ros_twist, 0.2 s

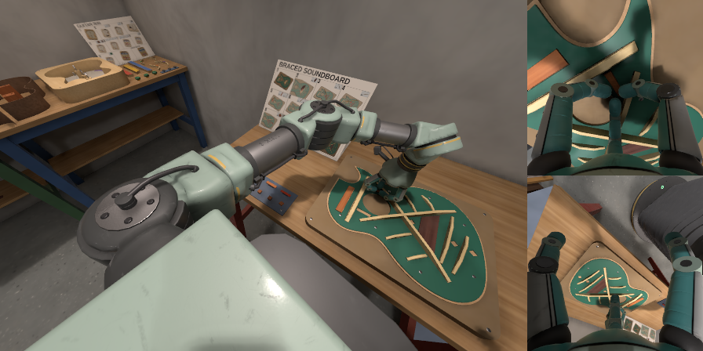R 332 -301 219, 0 1 -100, -35 94 1, 142, tips 0 -82 147, 71 41 147, -71 41 147. L 604 23 31, 6 9 -99, 99 14 7, 13, tips 0 15 132, 13 -7 132, -13 -7 132. Base. Head 45 50. Camera 81 52 529, 45 46 -77, 71 -71 0

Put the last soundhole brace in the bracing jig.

right_twist: {linear: {x: 0.000, y: 0.000, z: 0.000}, angular: {x: 0.00, y: 0.00, z: 0.00}}
right_gripper: {position: 0.142}
right_thumb: {thumb_x: 0.000, thumb_y: 0.000, thumb_z: 0.000}
right_index: {index_x: 0.000, index_y: 0.000, index_z: 0.000}
right_middle: {middle_x: 0.000, middle_y: 0.000, middle_z: 0.000}
left_twist: {linear: {x: 0.001, y: 0.006, z: 0.059}, angular: {x: -0.03, y: 0.04, z: 0.00}}
left_gripper: {position: 0.015}
left_thumb: {thumb_x: 0.000, thumb_y: 0.000, thumb_z: 0.000}
left_index: {index_x: -0.006, index_y: 0.004, index_z: -0.003}
left_middle: {middle_x: 0.000, middle_y: 0.000, middle_z: 0.000}
cmd_vel: {linear: {x: 0.000, y: 0.000}, angular: {z: 0.00}}
head: {pan: 0.00, tilt: 0.00}
